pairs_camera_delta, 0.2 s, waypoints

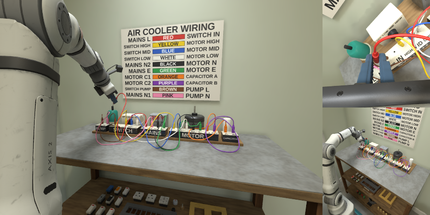R -230 -37 776, 14 59 80, 63 57 -53, 10. Camera 248, 0 -99 -14

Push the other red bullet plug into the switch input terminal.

position x=+4 y=-2 z=+11 rotation rx=-2.7 ry=-2.7 rz=-9.1 grip=-10
